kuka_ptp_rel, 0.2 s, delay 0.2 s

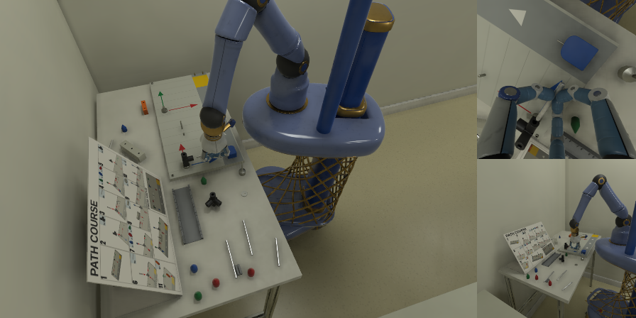R joints -43 31 6 125 -30 35 -36, 327 214 48, 9 -25 -97, -34 90 -26, 1, tips 0 -12 131, 5 5 132, -5 5 132. Torso joints 563. Base. Camera 193 917 868, 4 -64 -77, -100 -5 -1

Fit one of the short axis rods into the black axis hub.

PTP_REL {A1 0.49, A2 0.28, A3 0.06, A4 -0.65, A5 -0.18, A6 0.21, A7 -0.88}
GRIP(11.4)
